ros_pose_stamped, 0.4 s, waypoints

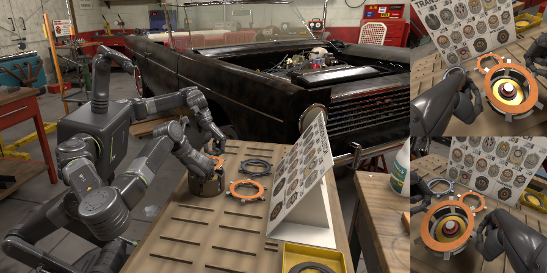R 464 -131 102, -10 36 -93, 98 -15 -16, 0, tips 14 41 106, 19 52 107, 7 44 68, -10 41 61, -21 40 55. L 487 26 101, -20 -31 -93, -98 15 15, 0, tips 17 -42 106, 19 -50 107, 7 -43 69, -10 -41 61, -21 -41 55. Base. Camera 589 -1014 642, -11 91 -40, 99 11 -3
right_pose: {position: {x: 0.4638, y: -0.1314, z: 0.1017}, orientation: {x: -0.755, y: -0.628, z: -0.079, w: 0.173}}
right_gripper: {position: 0.0000}
right_thumb: {thumb_x: 0.0144, thumb_y: 0.0414, thumb_z: 0.1059}
right_index: {index_x: 0.0191, index_y: 0.0521, index_z: 0.1072}
right_middle: {middle_x: 0.0065, middle_y: 0.0436, middle_z: 0.0681}
right_ring: {ring_x: -0.0097, ring_y: 0.0411, ring_z: 0.0606}
right_little: {little_x: -0.0213, little_y: 0.0403, little_z: 0.0554}
left_pose: {position: {x: 0.4874, y: 0.0258, z: 0.1012}, orientation: {x: 0.649, y: -0.737, z: 0.054, w: 0.180}}
left_gripper: {position: 0.0000}
left_thumb: {thumb_x: 0.0167, thumb_y: -0.0420, thumb_z: 0.1061}
left_index: {index_x: 0.0194, index_y: -0.0503, index_z: 0.1071}
left_middle: {middle_x: 0.0066, middle_y: -0.0434, middle_z: 0.0685}
left_ring: {ring_x: -0.0098, ring_y: -0.0409, ring_z: 0.0606}
left_little: {little_x: -0.0210, little_y: -0.0406, little_z: 0.0547}
base: {forward: 0.0000, left: 0.0000, turn_left: 0.000}

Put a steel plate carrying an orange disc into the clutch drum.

right_pose: {position: {x: 0.4620, y: -0.1288, z: 0.0918}, orientation: {x: -0.754, y: -0.628, z: -0.079, w: 0.174}}
right_thumb: {thumb_x: 0.0175, thumb_y: 0.0422, thumb_z: 0.1054}
right_index: {index_x: 0.0188, index_y: 0.0519, index_z: 0.1071}
right_middle: {middle_x: 0.0064, middle_y: 0.0436, middle_z: 0.0687}
right_ring: {ring_x: -0.0098, ring_y: 0.0404, ring_z: 0.0613}
right_little: {little_x: -0.0214, little_y: 0.0402, little_z: 0.0560}
left_pose: {position: {x: 0.4848, y: 0.0242, z: 0.0904}, orientation: {x: 0.648, y: -0.738, z: 0.053, w: 0.180}}
left_thumb: {thumb_x: 0.0174, thumb_y: -0.0433, thumb_z: 0.1054}
left_index: {index_x: 0.0197, index_y: -0.0488, index_z: 0.1065}
left_middle: {middle_x: 0.0066, middle_y: -0.0434, middle_z: 0.0684}
left_ring: {ring_x: -0.0098, ring_y: -0.0409, ring_z: 0.0605}
left_little: {little_x: -0.0209, little_y: -0.0407, little_z: 0.0546}
base: {forward: 0.0000, left: -0.0001, turn_left: 0.000}
